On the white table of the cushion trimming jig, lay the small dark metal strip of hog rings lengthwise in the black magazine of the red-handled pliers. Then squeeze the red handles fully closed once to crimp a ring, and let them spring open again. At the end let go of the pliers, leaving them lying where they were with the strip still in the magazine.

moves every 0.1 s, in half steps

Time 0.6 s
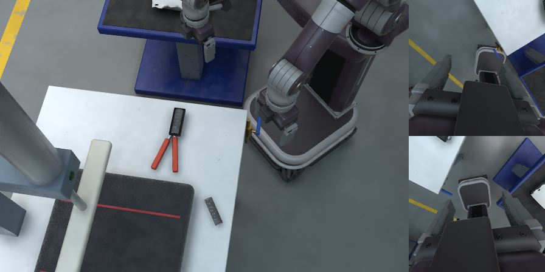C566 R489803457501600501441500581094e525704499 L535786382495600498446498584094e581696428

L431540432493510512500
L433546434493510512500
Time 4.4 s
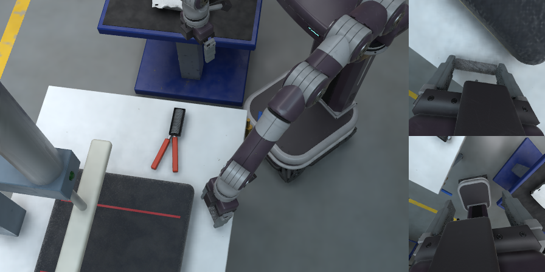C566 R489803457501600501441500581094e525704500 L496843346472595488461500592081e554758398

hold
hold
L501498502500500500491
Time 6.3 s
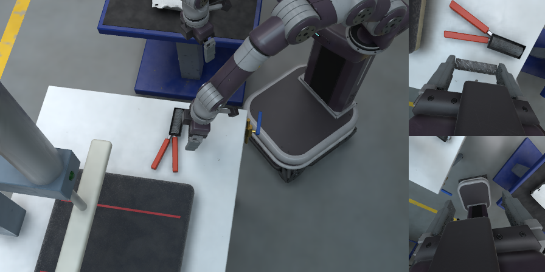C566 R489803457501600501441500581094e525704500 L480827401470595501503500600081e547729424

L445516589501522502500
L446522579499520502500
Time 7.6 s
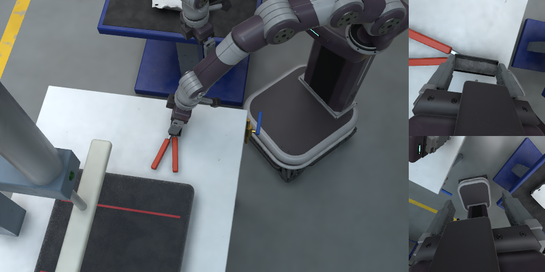C566 R489803457501600501441500581094e525704500 L469838416470595505517500599081e538741432

L502506501
hold
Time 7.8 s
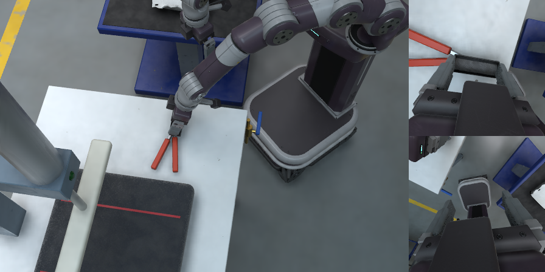C566 R489803457501600501441500581094e525704500 L469839416470595505516500599081e538742432

hold
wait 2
L502500499
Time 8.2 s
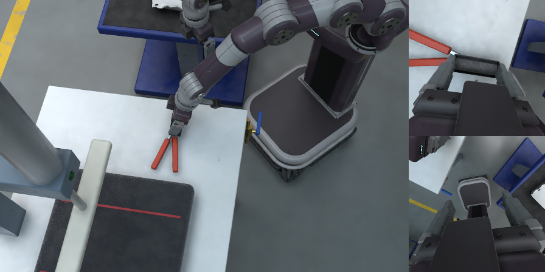C566 R489803457501600501441500581094e525704500 L469839416470595505516500599081e538741432

hold
hold
hold
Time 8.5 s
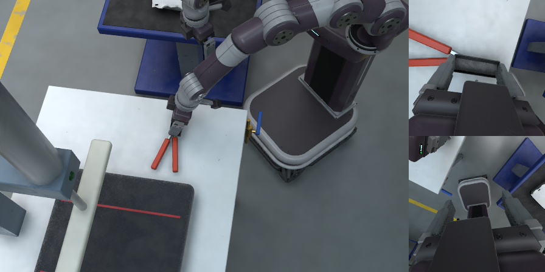C566 R489803457501600501441500581094e525704500 L469839416470595505516500599081e538742432

L502500501500500500514
hold
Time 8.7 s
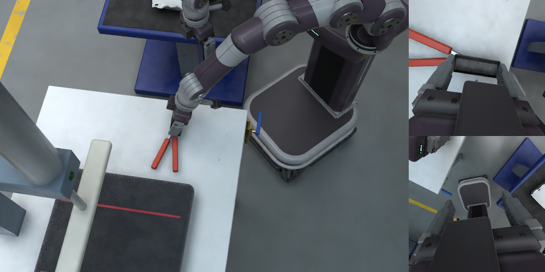C566 R489803457501600501441500581094e525704500 L469839416470595505516500599094e538742432

hold
hold
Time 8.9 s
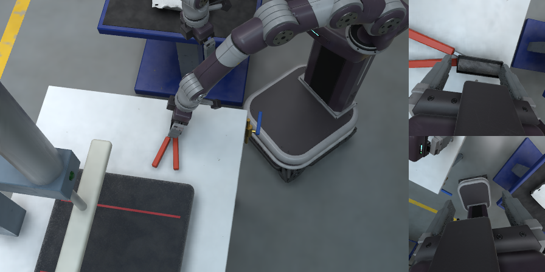C566 R489803457501600501441500581094e525704500 L469839416470595505516500599094e538742432

R497500487498496501486 L504484501
R487500463493488502500 L506462500
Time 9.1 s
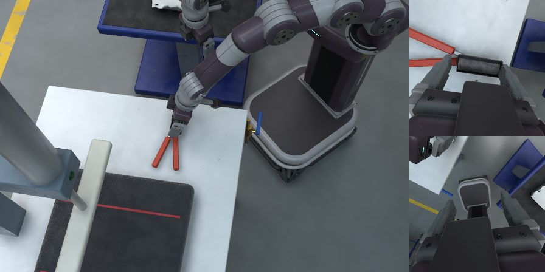C566 R489803455501600499440501580080e525704499 L469837416470595505516500599094e538741432

R479502440489480503500 L513438489500496500500
R472508420484472504500 L528418474500492500500
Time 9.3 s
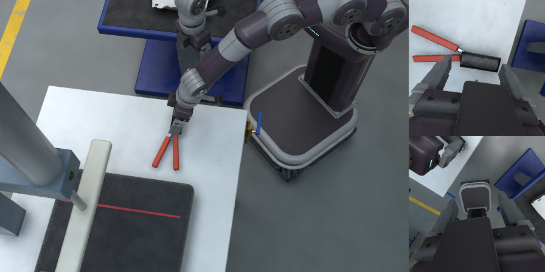C566 R486804448500600495433503574080e523706496 L471830415469595504514500599094e540736432

R467512408482468506500 L546414459500488500500
R464516403481468507500 L562422446501484498500
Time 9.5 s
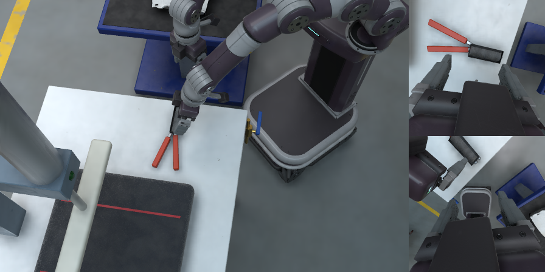C566 R482806438499599489425507566080e520710492 L476822410469595503510500600094e544728431

R464520403481468509500 L570434438501480498500
R464526403482468512500 L576446431501478498500
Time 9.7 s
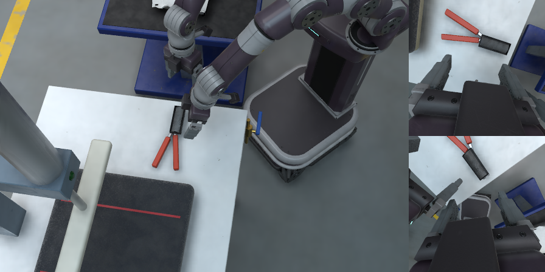C566 R478808428498599483418508556080e517716487 L483815403469595501502500600094e550721428

R462530403482470514500 L581456429501478498500
R462534401480470513500 L584462427501478498500
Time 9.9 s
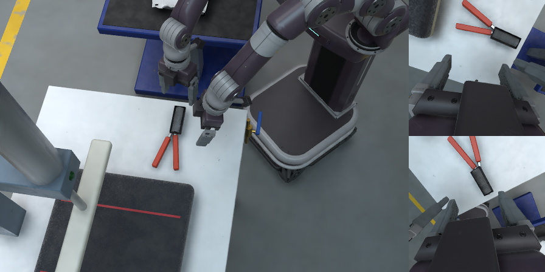C566 R474812418496597477412507546080e514722482 L492811395469595498494500600094e556717426

R463540405480470513500 L586470426501478498500
R464544410482470514500 L586478426501478498500
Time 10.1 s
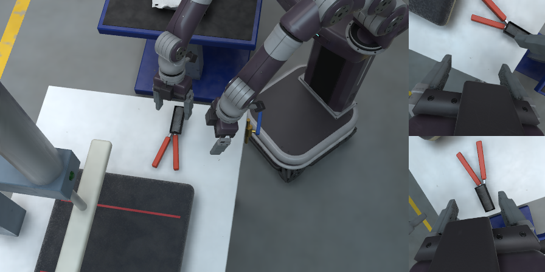C566 R470816408495595471407506536080e511731478 L500809388469595496487499599094e561713423

R467554415484472514500 L581482429498478499500
R469564421484476514500 L571488436498480499500
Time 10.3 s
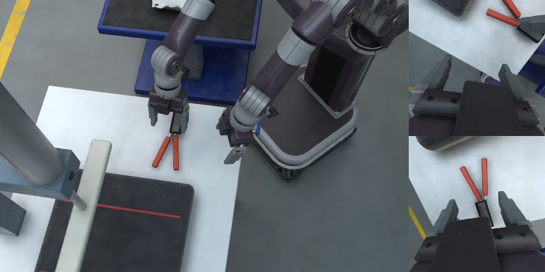C566 R466822399494594466404503526080e509741473 L508807380469595493479500598094e566711421

R477566440487482511500 L551494458500486500500
R485562463490488508500 L526498482
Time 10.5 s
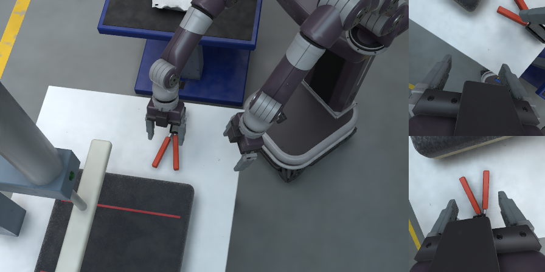C566 R464829393493592462402501520080e507753470 L512807376469595493475499597094e569710419

R492544483
R497520497 L501498502499500498500
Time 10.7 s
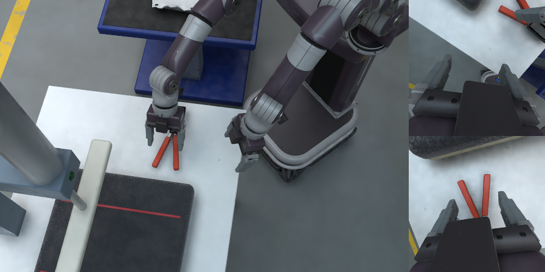C566 R463834392493592461402501519080e507760469 L513807376469595493475499597094e570710419

hold
hold
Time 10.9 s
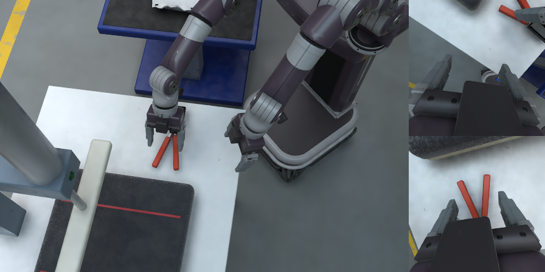C566 R463834392493591460402500519080e507761469 L513807376470595492475500597094e569710419

R501498502499500502500 L501498502
hold
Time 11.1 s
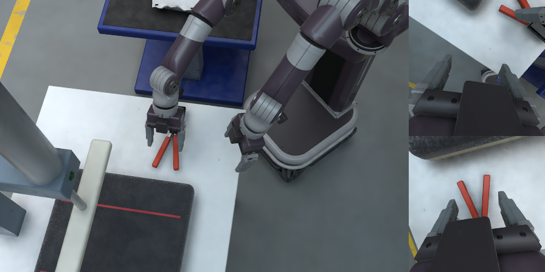C566 R463834392492591460402500519080e507761469 L513807376470595492475500597094e569710419

hold
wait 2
R502496507 L499496504
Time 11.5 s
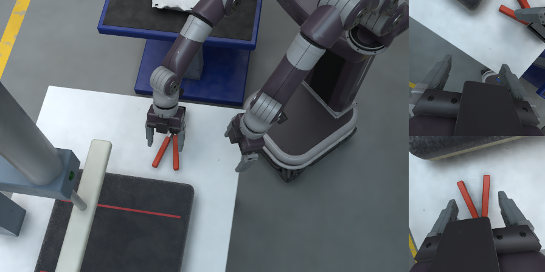C566 R463834392492591460402500519080e507760469 L513807376470595492475500597094e569710419

hold
hold
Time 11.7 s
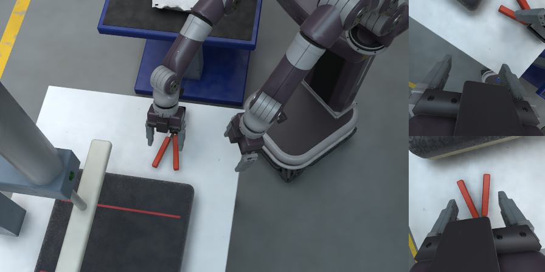C566 R464834392492591460402500519080e507760469 L512807376470595492475500597094e569710419

hold
R504514507
R508534510
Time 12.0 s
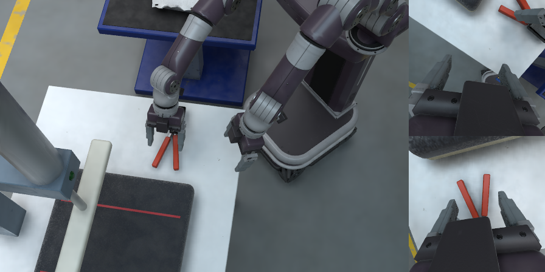C566 R464835393492591460402500519080e507760469 L512807376470595492475500597094e569710419

R508546510498498499500
R506548508
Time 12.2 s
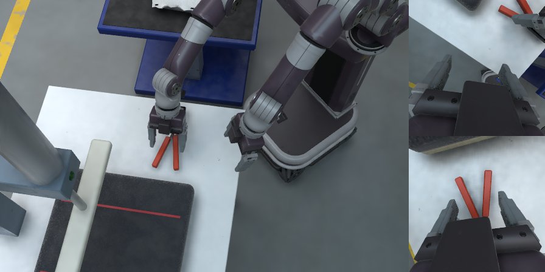C566 R464838393492591460402500519080e507762469 L512807376470595492475500597094e569710419

R502540507
R501528504500500500500
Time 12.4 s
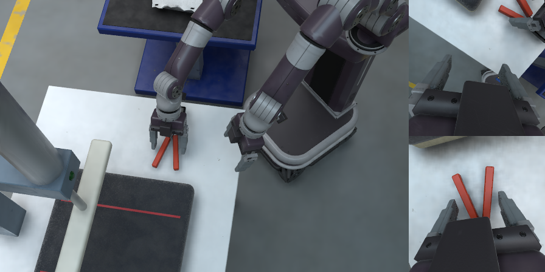C566 R465844394493591460402500518080e507765469 L512807376470595492475500597094e569710419

hold
R501502502
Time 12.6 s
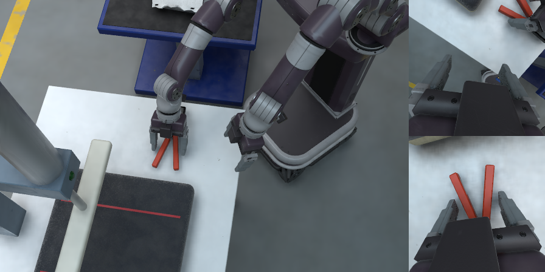C566 R465846394493591460402500518080e507768469 L512807376470595492475500597094e569710419

hold
R503498503500500500460
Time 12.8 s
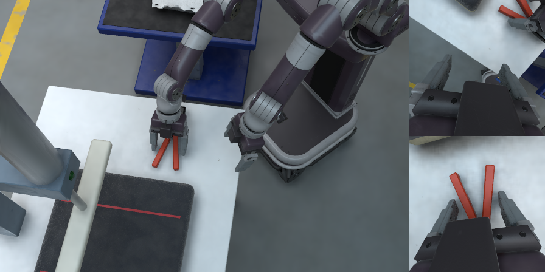C566 R465846394493591460402500518080e507768469 L512807376470595492475500597094e569710419

R501498502500500500460
R501498502500500500460
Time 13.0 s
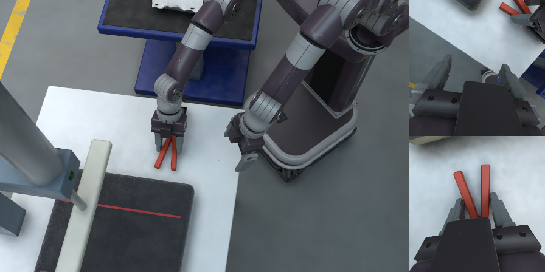C566 R465846394493591460402500518041e507768469 L512807376470595492475500597094e569710419

R501498504500500500490
R501496504500500500490
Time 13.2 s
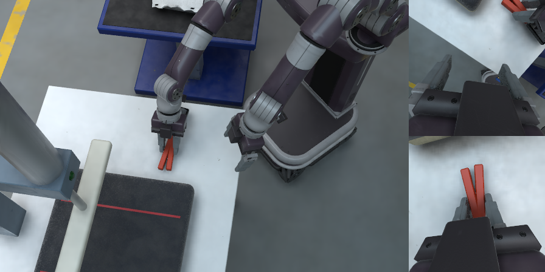C566 R465847394493591460402500518033e507768469 L512807376470595492475500597094e569710419

hold
hold
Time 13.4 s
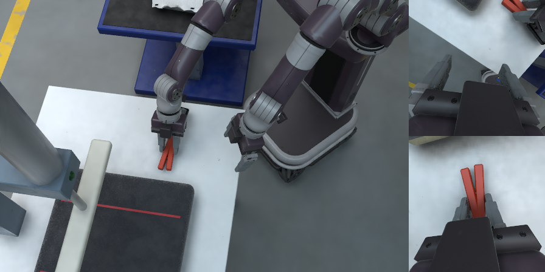C566 R465846394493591460402500518032e507768469 L512807376470595492475500597094e569710419

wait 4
R501496502
hold
hold
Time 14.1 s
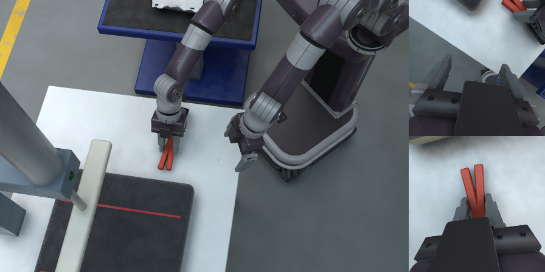C566 R465846394493591460402500518032e507768469 L512807376470595492475500597094e569710419

R501496502499500502540
R501496502499500502540
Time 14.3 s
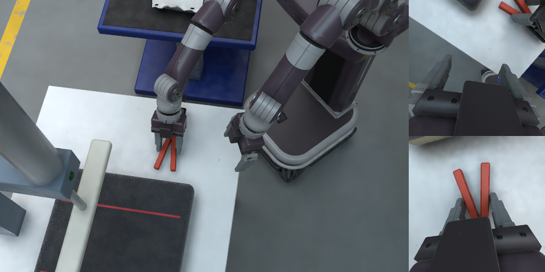C566 R465846394492591460402500518065e507768469 L512807376470595492475500597094e569710419

R503498503498500499529
hold
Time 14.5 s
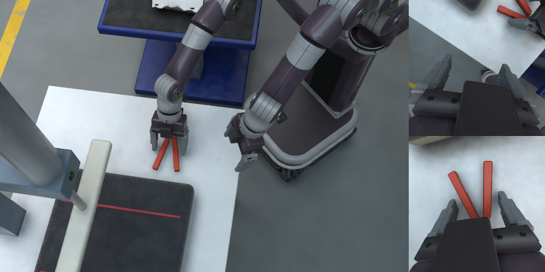C566 R465846394493591460402500518079e507767469 L513807376470595492475500597094e569710419

R501498504500500500500
hold
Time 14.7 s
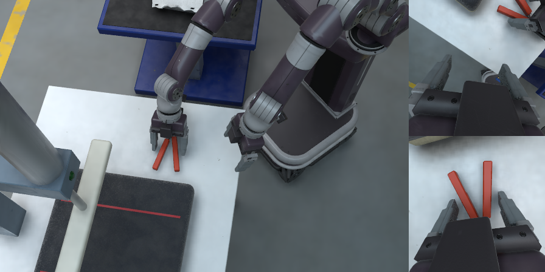C566 R465846394493591460402500518079e507767469 L512807376470595492475500597094e569710419

R501484502
R501462502
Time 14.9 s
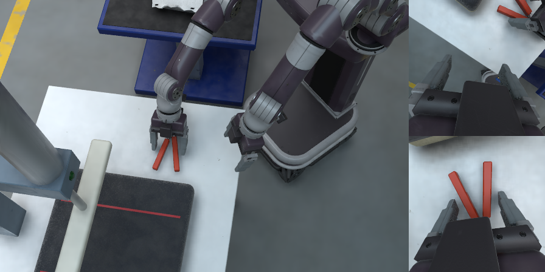C566 R465844393492591460402500518079e507766469 L512807376470595492475500597094e569710419

R504436507
R510420517
